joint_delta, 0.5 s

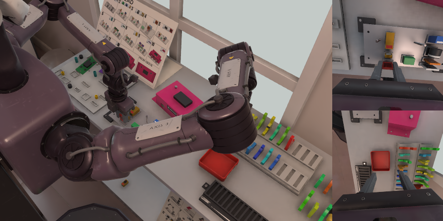R joints 126 44 -136 92 -69 24 -145, 524 -311 203, 0 1 -100, 99 13 0, 60. L joints 91 24 -113 112 -69 -8 -3, 375 65 48, 1 0 -100, 1 -100 0, 27. Torso joints 821. Base. Camera -73 -594 1038, 46 44 -77, 69 -73 0

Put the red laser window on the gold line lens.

R499499500499500500500500 L490495494488508493492473 B500500500
